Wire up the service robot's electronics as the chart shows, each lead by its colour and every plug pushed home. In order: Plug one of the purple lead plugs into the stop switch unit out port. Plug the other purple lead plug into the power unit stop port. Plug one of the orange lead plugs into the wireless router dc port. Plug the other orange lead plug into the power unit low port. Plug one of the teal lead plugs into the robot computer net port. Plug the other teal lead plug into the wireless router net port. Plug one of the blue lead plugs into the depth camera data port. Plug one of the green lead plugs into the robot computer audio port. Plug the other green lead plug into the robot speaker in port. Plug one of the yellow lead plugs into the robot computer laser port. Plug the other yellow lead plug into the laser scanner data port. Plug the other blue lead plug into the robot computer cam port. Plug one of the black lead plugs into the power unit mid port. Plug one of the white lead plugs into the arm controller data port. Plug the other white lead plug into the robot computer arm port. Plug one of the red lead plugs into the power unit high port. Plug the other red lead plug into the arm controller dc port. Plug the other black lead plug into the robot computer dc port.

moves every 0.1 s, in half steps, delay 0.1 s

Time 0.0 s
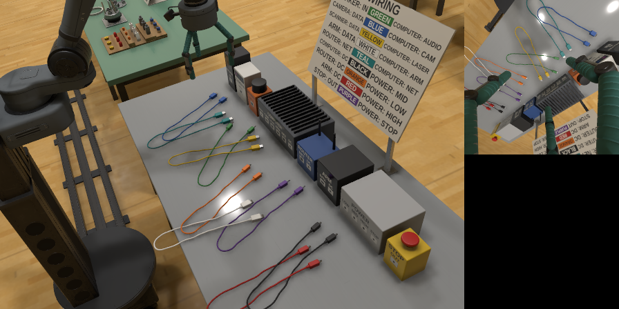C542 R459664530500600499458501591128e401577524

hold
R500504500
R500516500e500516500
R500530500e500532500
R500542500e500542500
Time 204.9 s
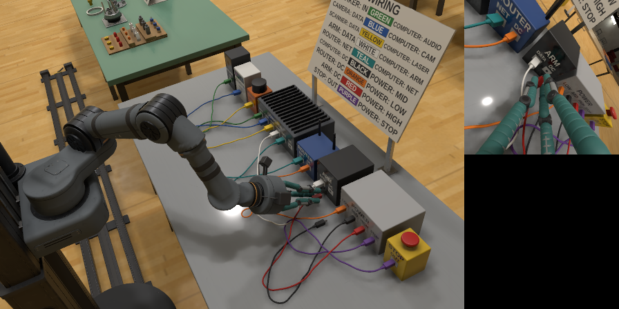C542 R526728451578552536546414524016e440641439

hold
R509498501
R516496505502502499500
R519498507
R519500509
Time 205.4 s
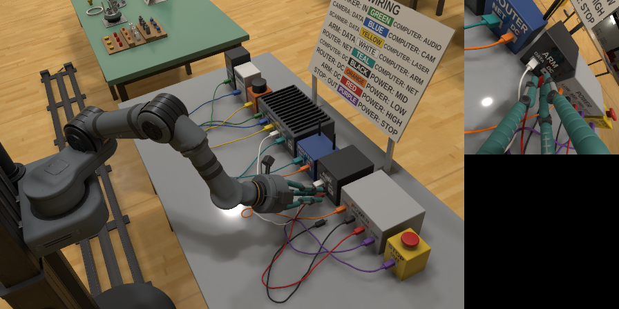C542 R528728451578551536546414523016e441641440

R519500507
R517500507
R517500507
R520500510
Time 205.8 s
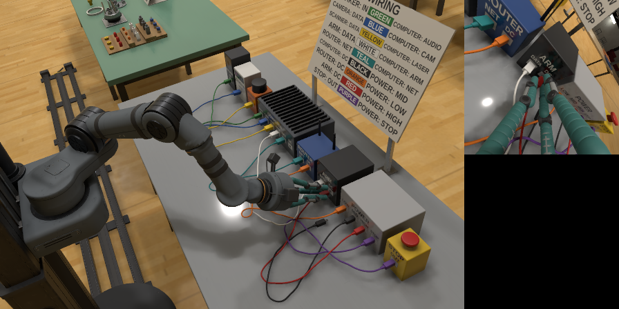C542 R531728453578552536546414523016e443642441

R524500511
R529500512
R524500509
R519500509
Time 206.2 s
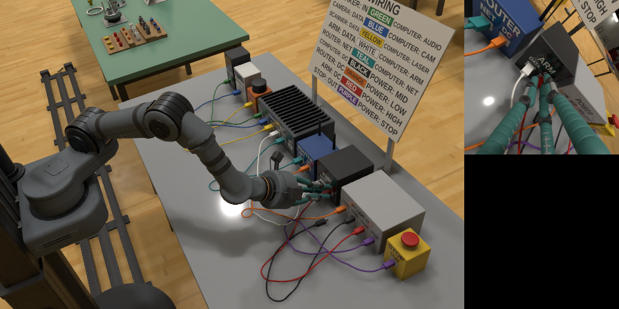C542 R533728453577553536548415523016e445642442

R509500503
R500498500
R497498499
hold
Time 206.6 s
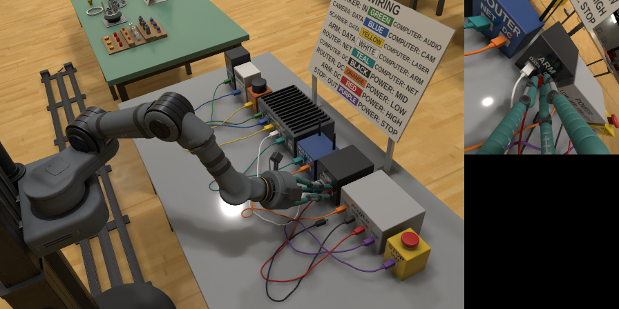C542 R533728453578552536546414523016e444642442

R497498499
hold
hold
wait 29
R497498499500500500510
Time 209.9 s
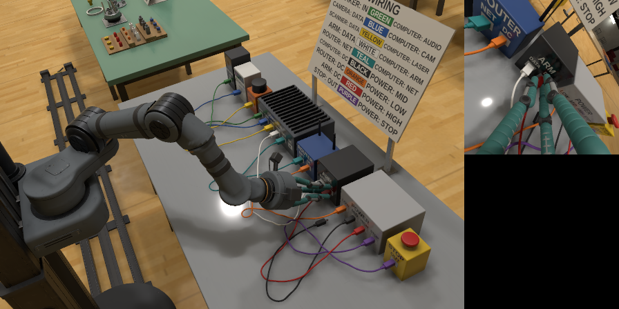C542 R533728453578551536546414523016e444642441

R497498499500500500509
hold
hold
R497496499
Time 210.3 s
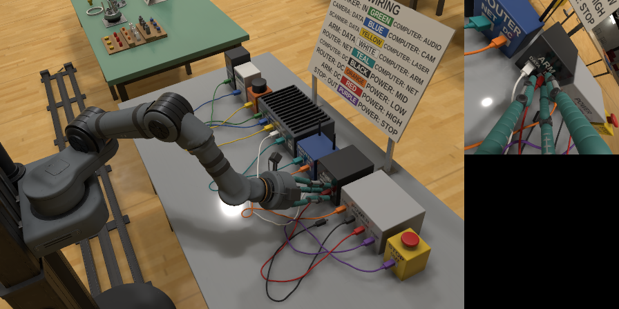C542 R532728453578551536546414523025e444642441

R486484494
R472474484
R462476466501500497500
R455486449503500495500
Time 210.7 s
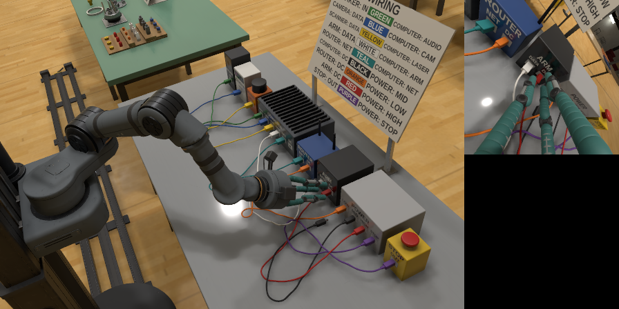C542 R528724451578551536546414523025e441638440

R447500431504500492500
R443508424506500492500e468520430
R446520427508500491500
R457524442506500492500
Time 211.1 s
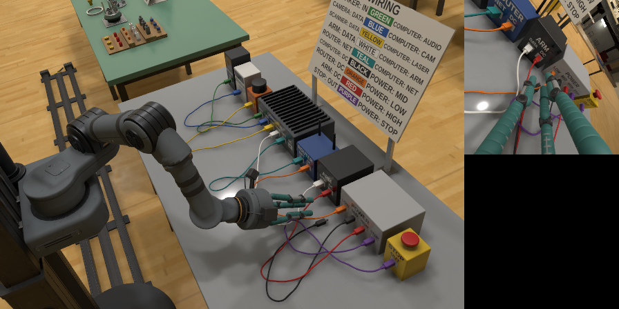C542 R517724436581546536541411520025e435638429

R470524457503500495500
R480520471
R489510487
R497502497500500500500
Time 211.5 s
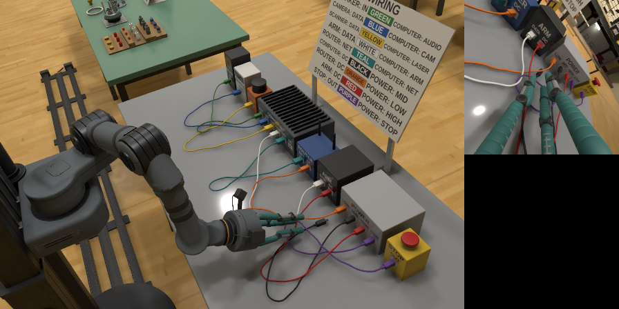C542 R511729428583542537538409518025e433644419

hold
hold
hold
R516502503500502500500
R532502509500506500500
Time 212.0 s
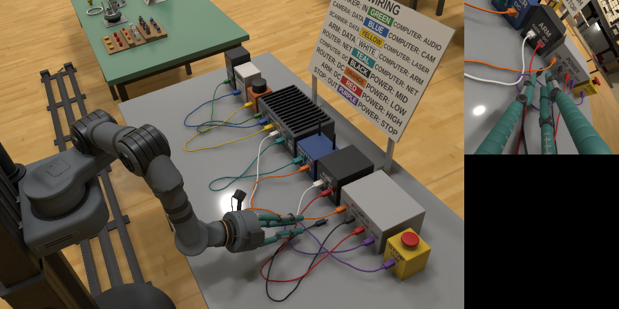C542 R511729428583542537538409517025e432644418

R538506509500506500500
R535512504500506500500
R524520497500506500500
R513526500500506500500
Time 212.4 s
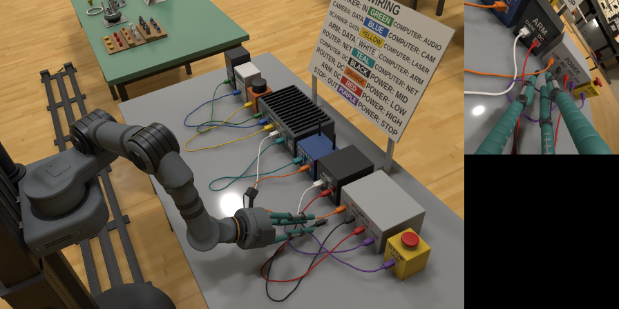C542 R519731429584542534539409516025e436647421

R511522507
R511514513
R513506515
R514502517
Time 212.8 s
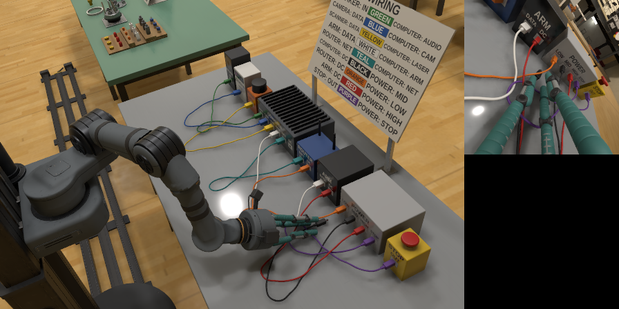C542 R521735431585542532539409515025e439651423

R516502516
R515504514
R511506507
R508506504
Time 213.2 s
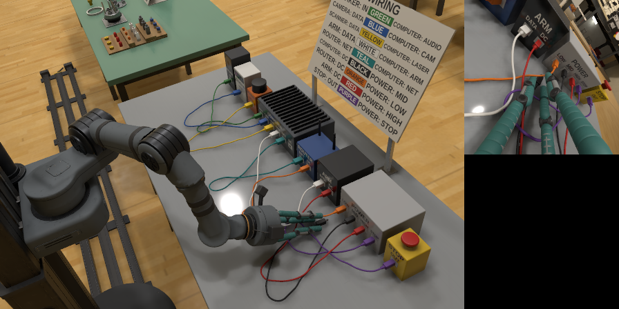C542 R524736434585542532539409515025e441651426

R504504501
R503502501500500500490
R503502503501500502490
R505502503501500502490
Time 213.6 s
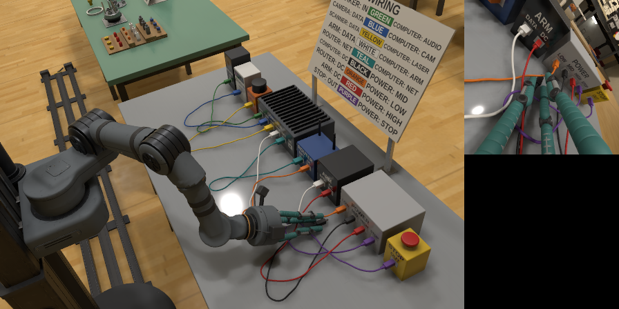C542 R525736434585542532539409515023e441652426

R504502501500500500490
R499500498500500500491e495504506
R499500498500500500492
R500500500500500500492
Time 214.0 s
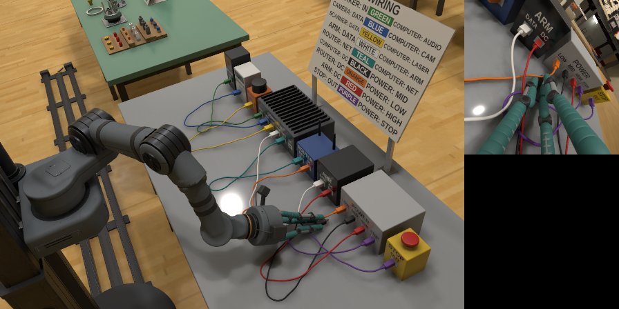C542 R525736434585543532540410515016e441652427

hold
hold
R498498486
R495496470
R494492462
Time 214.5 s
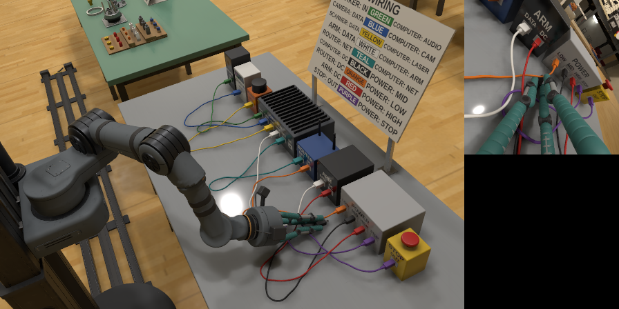C542 R525736432585543532540409515016e441653426

R497486465
R498474480
R498470494
R500482500
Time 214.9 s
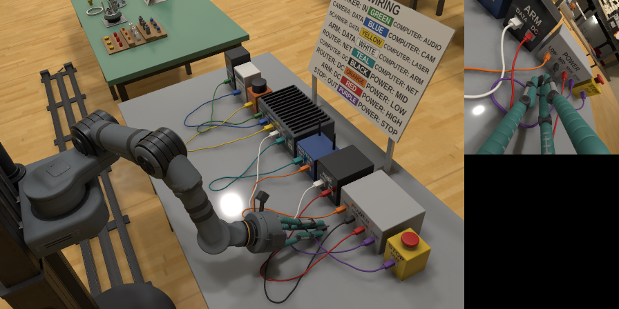C542 R524732426585543532540409515016e440650421

hold
hold
hold
hold
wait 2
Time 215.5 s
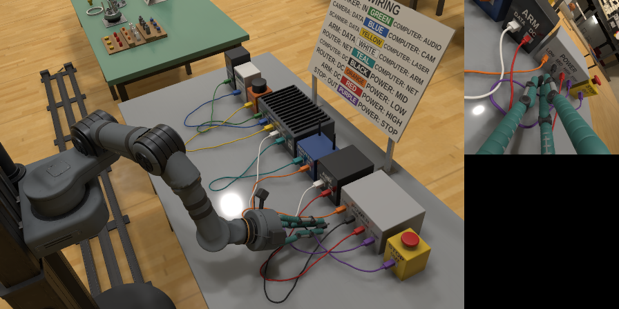C542 R524731426585543532540409515016e439648422

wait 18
R500480500
R499462503
R495454510
R491458524
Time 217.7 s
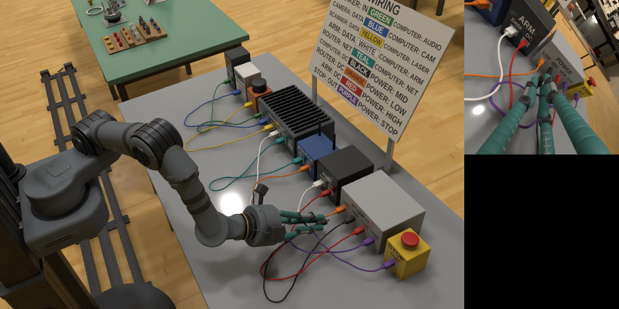C542 R524725427585543532540410515016e438645423

R483472545
R474488565
R469496577500498500500
R468500579e478488551
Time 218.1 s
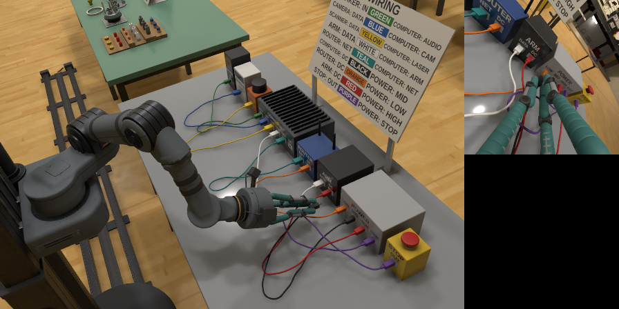C542 R519720438585543532540409515016e435638430

R469500581500496500500
R467500584
R467500582500498500500
R467500584500496500500
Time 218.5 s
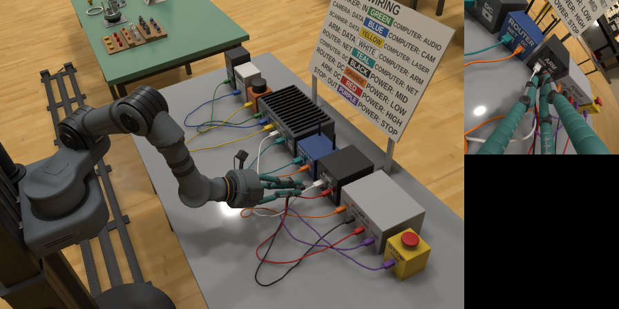C542 R512720455584542534539409516016e431635441

R467502582
R467502582500496500500
R469500581
R467500584
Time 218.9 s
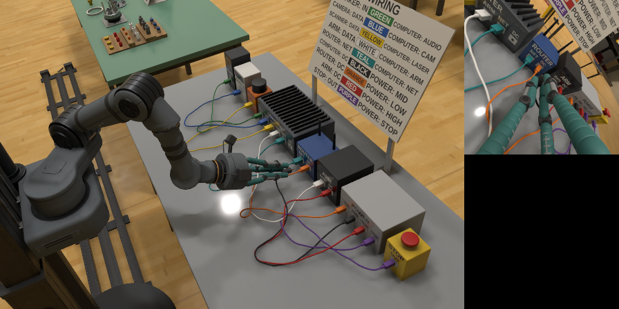C542 R505721473583542536539409517016e427633452

R467500584500498500500
R469504581e475500560
R477514574498498501500
R486526563
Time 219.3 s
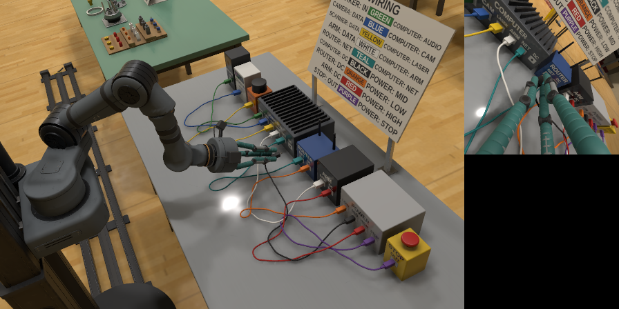C542 R498721491583542537539409517016e423632465

R501534550
R513534534
R519520521
R521506512
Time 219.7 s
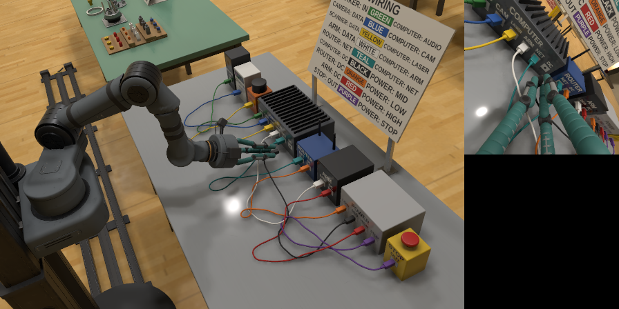C542 R499728500583543537539410518016e424638473

R514498506
hold
hold
R500500500
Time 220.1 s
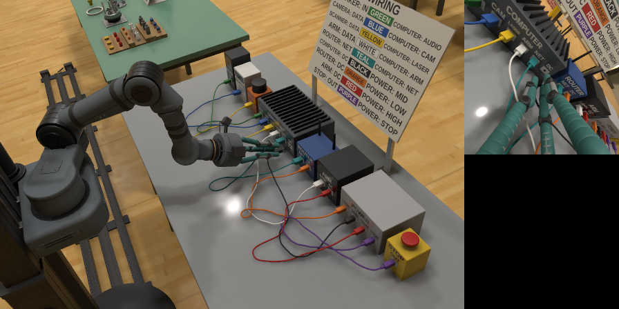C542 R502728501583543537539410518016e425639475

hold
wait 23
R508500504502500499500
R515500508
R519502509
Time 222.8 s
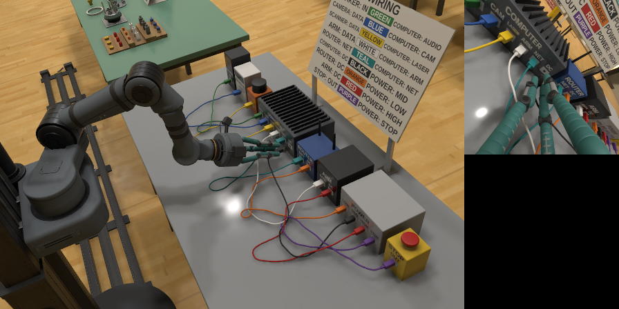C542 R503728502583542537538409518016e426640475

R518502509
R517500507
R518500509
R518500509
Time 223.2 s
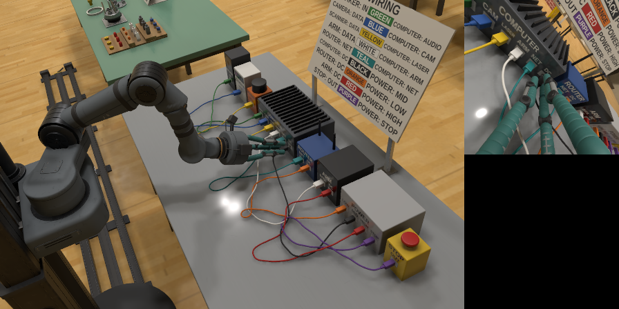C542 R507728504583542537539409518016e427640477

R520500510
R525500513
R529500514
R523500512
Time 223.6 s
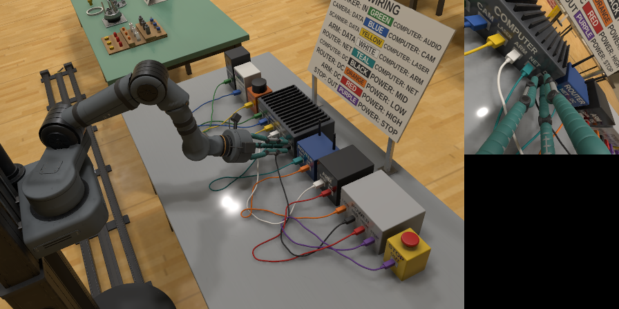C542 R509728505582544536540410518016e428641478

R519500509
R508500504
R498500501
R496500499
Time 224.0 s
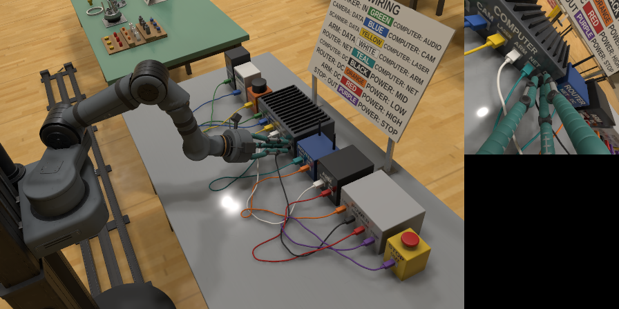C542 R509728505582543537539410518016e429640478

hold
hold
R497500499500500500510
R497500499500500500509
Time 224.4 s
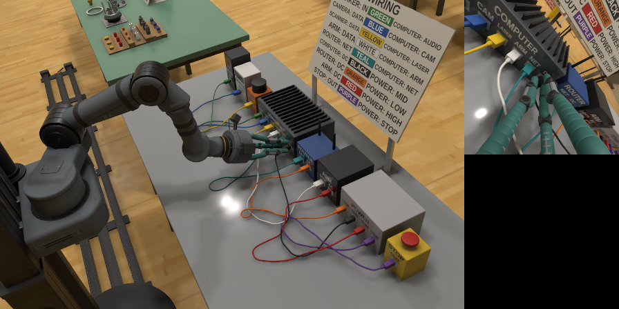C542 R509728505583542537538409517016e428641478

hold
hold
R497498499
R490488495
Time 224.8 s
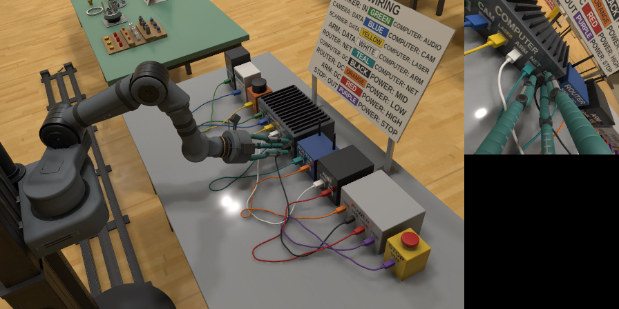C542 R508728505583542537538409518025e428641477

R481474491
R466458485
R454444479501500502535
R444432476
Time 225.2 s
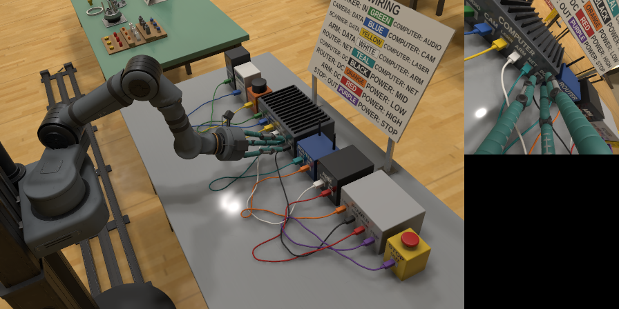C542 R503721502583542537538409518025e425636476

R441428472
R444434476
R451442478
R464456484
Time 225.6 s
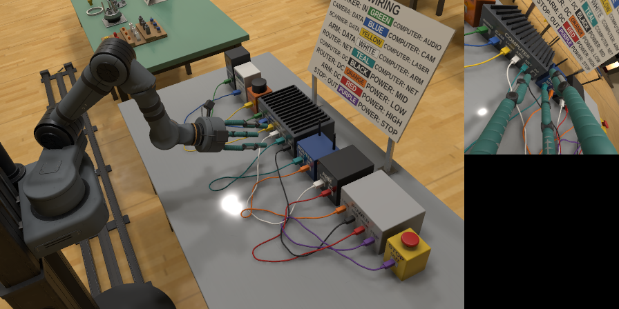C542 R491707496583543537539410517054e412621472

R473466487
R485482492
R495494497
hold
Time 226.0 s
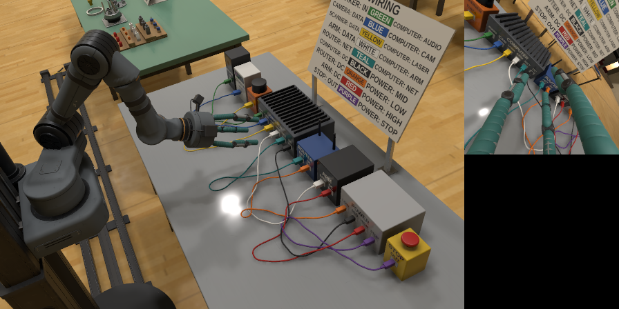C542 R485700494583543537539410517060e405613470

hold
hold
hold
hold
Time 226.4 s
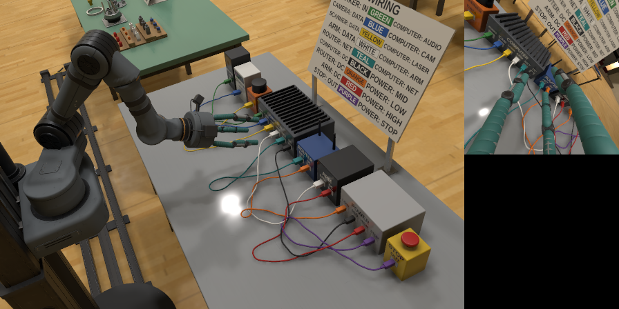C542 R486700494583543537539410517060e405613470

hold
hold
hold
hold
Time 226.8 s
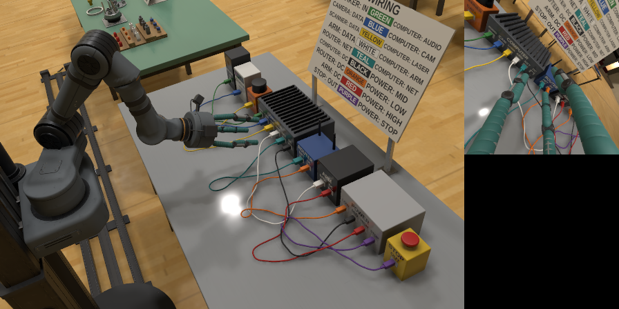C542 R486700494583543537539410517060e405613470

done
